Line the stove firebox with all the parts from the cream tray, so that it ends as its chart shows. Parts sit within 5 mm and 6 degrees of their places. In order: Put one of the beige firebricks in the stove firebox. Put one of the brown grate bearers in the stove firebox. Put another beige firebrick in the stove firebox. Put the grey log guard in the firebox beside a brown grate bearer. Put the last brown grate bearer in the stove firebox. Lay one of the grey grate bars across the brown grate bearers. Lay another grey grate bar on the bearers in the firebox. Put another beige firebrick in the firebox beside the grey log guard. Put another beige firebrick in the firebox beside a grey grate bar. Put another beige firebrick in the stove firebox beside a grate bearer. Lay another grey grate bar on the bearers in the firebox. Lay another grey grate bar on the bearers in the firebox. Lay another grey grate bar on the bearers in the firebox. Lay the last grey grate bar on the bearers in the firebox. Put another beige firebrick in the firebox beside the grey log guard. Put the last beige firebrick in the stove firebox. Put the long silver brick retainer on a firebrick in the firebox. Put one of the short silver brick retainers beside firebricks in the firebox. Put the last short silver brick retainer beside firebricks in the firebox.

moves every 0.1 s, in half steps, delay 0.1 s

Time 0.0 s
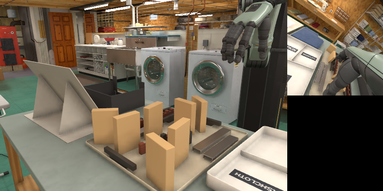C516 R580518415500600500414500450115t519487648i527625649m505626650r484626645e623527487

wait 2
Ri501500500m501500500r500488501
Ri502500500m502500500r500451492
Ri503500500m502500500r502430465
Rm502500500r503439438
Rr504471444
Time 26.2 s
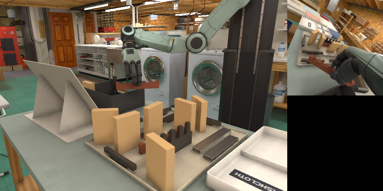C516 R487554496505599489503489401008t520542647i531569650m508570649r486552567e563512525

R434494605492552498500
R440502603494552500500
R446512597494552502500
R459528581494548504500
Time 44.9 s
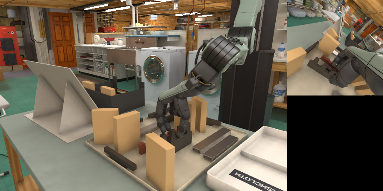C516 R518570397500600500433500574035t519529649i531583650m508583650r486549580e587508451

R496532502
R496538504t500504500i500496500m500496500
R498536502i500499500m500499500
R498522500t501510498i499496499m500495499r500500498
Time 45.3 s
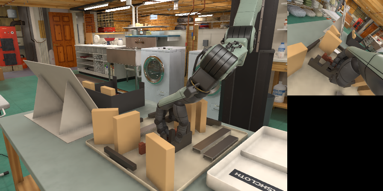C516 R518576397500600500433500574027t520533649i531579650m508579650r486549580e586507450

Rt500501500i500499500m500499500r500499500
R500500500500500500500t500505498i500497499m500497499r500500499
Rt499496501i501501501m500501501r500500501
Rt499498501m500500501
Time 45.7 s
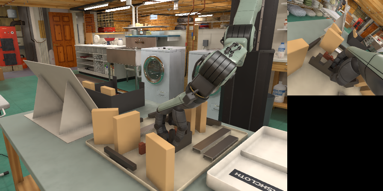C516 R517579397500600500433500574019t520538647i531576649m508576649r486548579e586506450

R502500500t499500502i500498501m500497501
Rt500503500i500495500m500495500
Rt500506500i500494500m500494500
Rt500506500i500494500m500495500
Ri500494500m500495500
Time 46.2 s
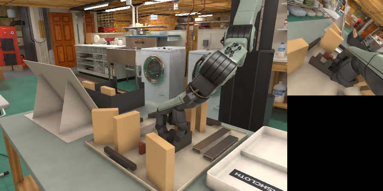C516 R518579397500600500432500574015t519539649i531573650m508572650r486549579e586506450

Rt500499500i500494500m500494500
Ri500494499m500499499
Rt501513496i499495498m500495497r500500499
Rt503527491i497491496m499491495r500500496
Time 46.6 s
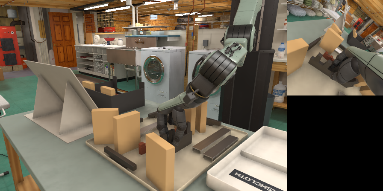C516 R518579397500600500433500574010t519539649i531567651m508568651r486549579e586507450

Rt504537485i496486494m499486493
Rr500500496
Rt504533486m499485493r500500497
R500498502i498484493r500500497
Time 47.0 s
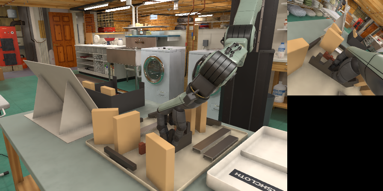C516 R518579397500600500432500574006t519543649i530568650m508568650r486549575e586507450

R500496500r500501497
R500488500
R502478500r500501497
R500462500
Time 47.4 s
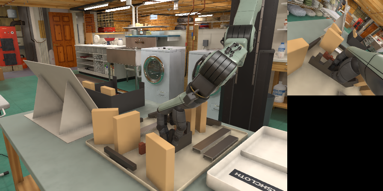C516 R518579397500600500433500574006t519543649i532568650m508568650r486550572e586507450

R500452500r500501497
R500456502500500500500
hold
Rm499484492r500501499
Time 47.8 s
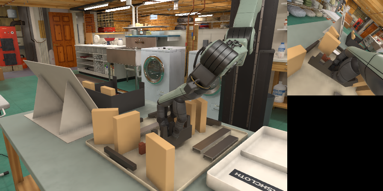C516 R518572397500600500432500574006t519543649i532567650m508568650r486551568e587508451

hold
hold
R502490500
hold
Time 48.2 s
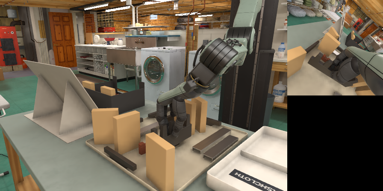C516 R518572397500600501432500574006t519543649i532567650m508568650r486552568e587508451

R502488500
hold
hold
hold
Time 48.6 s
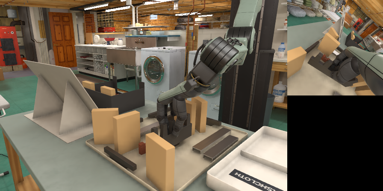C516 R518571397500600501432500574006t519543649i532567650m508568650r486552568e587508451

R494474514500492500500
R488456528500484500500
R481456544500480500500
R479464556500476500500
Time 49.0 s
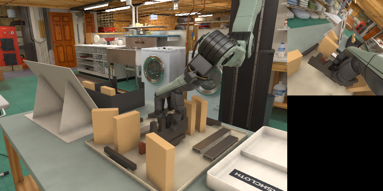C516 R516566401500600501427500568006t519543649i532567650m508568650r486552568e588512454

R479468562500474500500
R479468564500472500500
R481470574500470502500
R481472584500468502500
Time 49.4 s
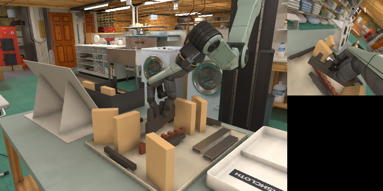C516 R511560415500600501414500551006t519543649i532567650m508568650r486552568e590523467

R480470596500466500500
R478468610500466500500
R474470620500464500500
R470474621500466500500
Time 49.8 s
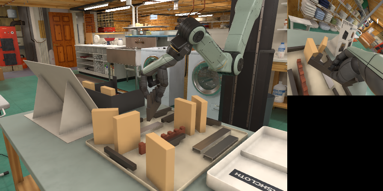C516 R506556437500600501404500526006t519543649i532567650m508568650r486552568e593534484

R466474621500468500500
R462474619500468502500t505533486m498484491
R458474617500470502500
R458476619502470500500
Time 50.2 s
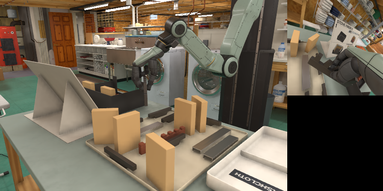C516 R497552464500600500400500501006t519543649i532567650m507568650r486552568e593539500

R458476619502470500500
R458480621500472502500
R458486621500472502500
R460490619502470500500
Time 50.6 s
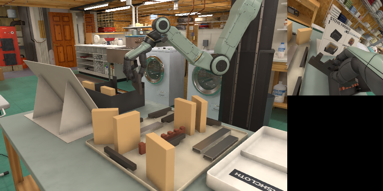C516 R487549490500600500402500478006t519543649i532567650m507568650r486552568e588538512

R460490619502470500500
R458492619500470502500
R460500617500470502500
R464512615502470502500
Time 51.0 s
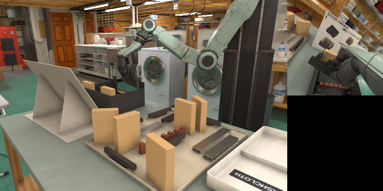C516 R477549517499600500411499455006t519543649i532567650m507568650r486552568e579534524

R474530600502470502500
R485548580502472502500
R493556552502480502500
R500550526502490502500
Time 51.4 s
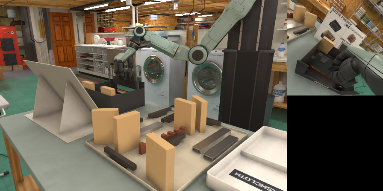C516 R471559538498600501423499437006t519543649i532567650m507568650r486552568e571528536

R502532508502496502500
R504508500
hold
hold
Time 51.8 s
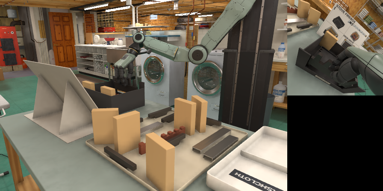C516 R471566540497600501425499434006t519543649i532567650m507568650r486552568e572528538

hold
R506500500500496496500
R508506502498494494500
R506510502
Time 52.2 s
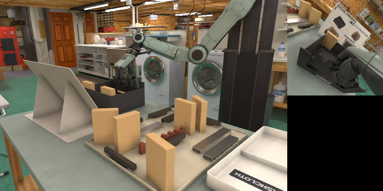C516 R472567540499600501426500433006t519543649i532567650m507568650r486552568e572528538

R504510500500498500500
R502506498498500502500
R500504498494500504500
R502514500
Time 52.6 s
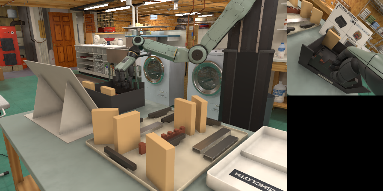C516 R472570540499600499427499432006t519543649i532567650m507568650r486552568e572528538

R502526502
R500520504498500500500
R498504506
R502504502504500504500t504533486i496483493
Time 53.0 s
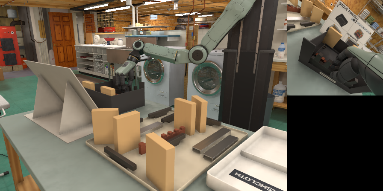C516 R472576540499600497427497432006t519543649i532567650m506568650r486552568e572528539

R508512496506500506500
R506508494
hold
hold
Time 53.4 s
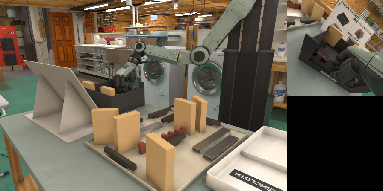C516 R472578540496600500427497432006t519543649i532567650m506568650r486552568e574530538

R502502498t503525490i496487495m501488494
R504502500t501509497i499496498m500496498
R504500500t500499500i500501500m499500500
Rm499501500
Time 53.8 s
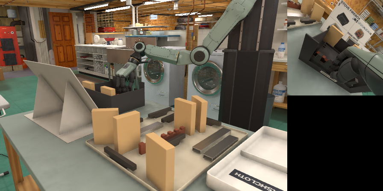C516 R472579540496600500427497432007t519542649i532568650m507568650r486552568e574530538

R504498500t500499500i500501500
R504496500m500501500
R502494500t500498500i500503500m500503500
R500488500t500495499i500507499m500507499r500499503
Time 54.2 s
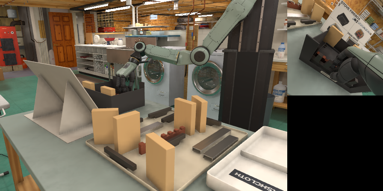C516 R473578540496600500427497432011t519540649i532570650m507570650r486552568e575530538

R500478500t500496500i499507500r500499506
R502470498i499504500m501503500r500499506
R506458492500504500500r500499507
R512450482500512498500r500499506
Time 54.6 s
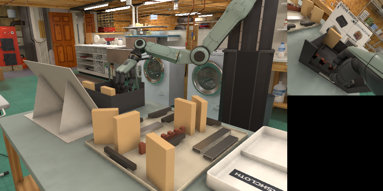C516 R473573540496600500427497432021t519536649i531577650m507576650r486550573e574530538

R519444462500520498500t501501500r500498505
R523444440500528498500m501500500
R522454412500536498500
R518468392500542498500
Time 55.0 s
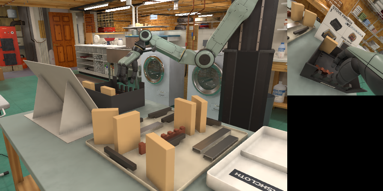C516 R477561530497600500415498447020t519536649i531576650m508576650r486548579e579533533

R520484382500544498500
R528496378500544498500
R532504381500542500500
R534510387500540500500
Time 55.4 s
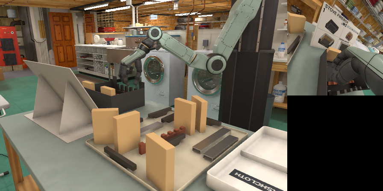C516 R483558504498600501402499478020t520537649i531576650m508576650r486548579e588539519

R534512389498540500500
R536516389498540498500
R536516387500540498500
R536514385500540500500
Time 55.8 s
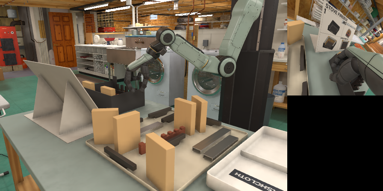C516 R491561479499600501400499510020t520537649i531576650m508576650r486548579e595541508

R538512383498540500500
R540514385498542498500
R540514387500542498500
R538514385500540500500
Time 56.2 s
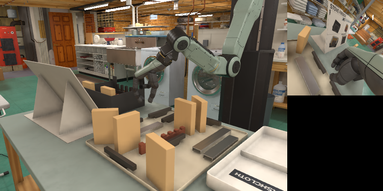C516 R500564453500600501409499541020t520537649i531576650m508576650r486548579e594538495

R536516387498540500500
R536518391498538498500
R534520401498534498500
R530520412498530500500
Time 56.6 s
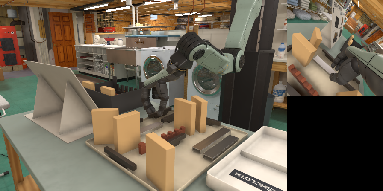C516 R508568428500600501425499566020t520537649i531576650m508576650r486548579e590530477

R523520426498526500500
R517526446498520500500
R513528468498512498500
R506518486
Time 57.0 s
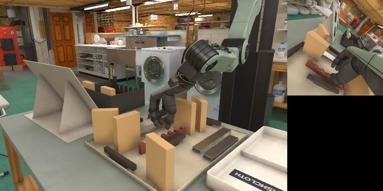C516 R513574414500600501439499579020t520537649i531576650m508576650r486548579e587519463

hold
hold
hold
hold
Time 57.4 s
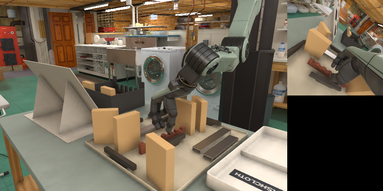C516 R514575413500600500439500579020t520537649i531576650m508576650r486548579e586517461

hold
R498502500
R498502500
R498502498
hold
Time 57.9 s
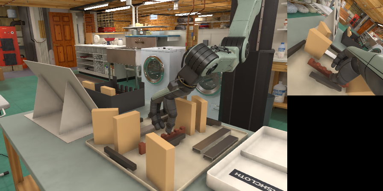C516 R514575413501600500439500579020t520537649i531576650m508576650r486548579e586517461

R500500500
hold
R498506502t500497500i500503500m500503500
R494520504
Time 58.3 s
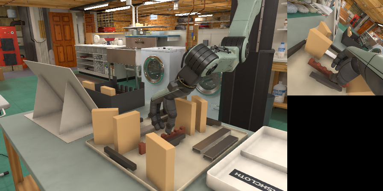C516 R513575413501600500439500579020t520537649i531576650m508576650r486548579e586517461

R494530506500502502500i500502500
R498530504
R502520498500500500500
R504508494
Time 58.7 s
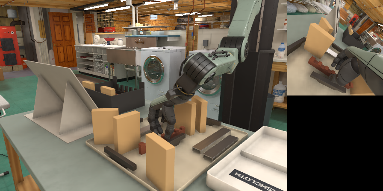C516 R512581414500600500440500580025t520534649i531579650m509579650r486548579e586517461

R506502492
R506502490t500497500
R502502494
R494500506t499496500
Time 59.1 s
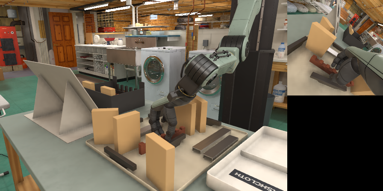C516 R513582412500600500440500580024t520536648i531579650m509579650r486548579e586516460

R492500510t499496501
R496504506t500498501
R498508502t500501500
R500508502
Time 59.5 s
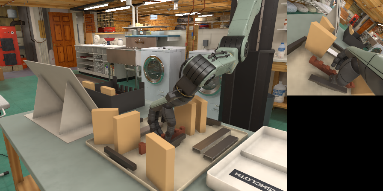C516 R512583414500600500440500580028t519532649i531579650m509579650r486548579e585516460

R500506500
hold
hold
hold
hold
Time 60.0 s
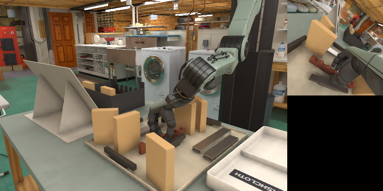C516 R512584414500600500440500580026t519534649i531579650m509579650r486548579e585516460

R502500496t500501500i500499500m500498500
R506500494t500504500i500496500m500495500
Ri500496500m500495500
Rt500503500i500495500m500495500
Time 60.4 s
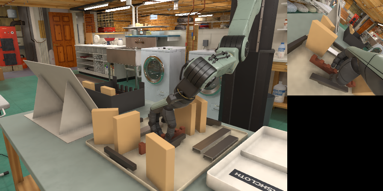C516 R513584413500600500440500580020t520536648i531576650m509576650r486548579e585516460

Rt500504500i500495500m500495500
Ri500495500m500495500
Rt500504500i500495500m500494500
Rt500499500i500495500m500500499
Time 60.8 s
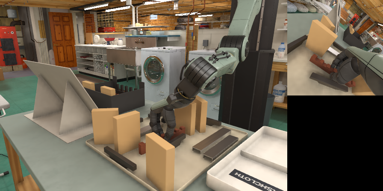C516 R513584413500600500440500580012t520540649i531571650m509571651r486548579e585516460

Rt500506498i499497499m499496498
Rt502518494i498492497m499491495r500501497
Rt503530488i497487494m499485493r500500496
Rt504531488i497486494m499485493
R500498498i497485494m498484493r500500497
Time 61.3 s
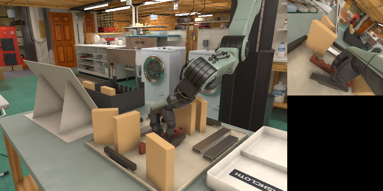C516 R513584413500600500440500580008t520542648i531569650m509569650r486549577e585516460

R500494498r500500497
R500486500r500501497
R500478502t504530487r500501497
R500464502m500485492r500501497
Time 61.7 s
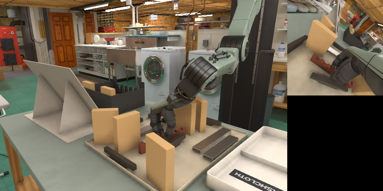C516 R513583413500600500440500580008t520542648i530569650m507569650r486549573e586516460

R502454502
R500466500r500501497
hold
hold
